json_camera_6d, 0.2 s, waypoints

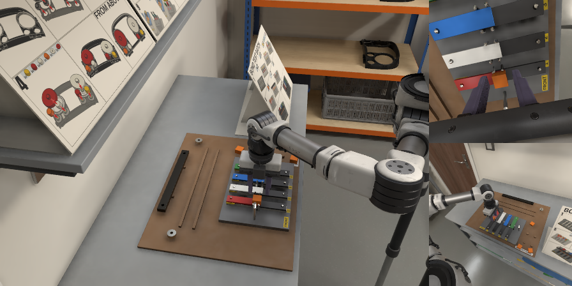R 129 133 1207, 2 80 60, 98 10 -17, 38. Base. Camera 915, -2 -80 -60
{"arm": {"position": [0.129, 0.133, 1.207], "rotation": [0.192, -0.597, 0.779, 0.981, 0.098, -0.166], "gripper": 0.038}, "base": [0.000, 0.000, 0.000]}

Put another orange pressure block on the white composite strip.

{"arm": {"position": [0.152, 0.108, 1.231], "rotation": [0.217, -0.594, 0.774, 0.976, 0.114, -0.186], "gripper": 0.038}, "base": [0.000, 0.000, 0.000]}
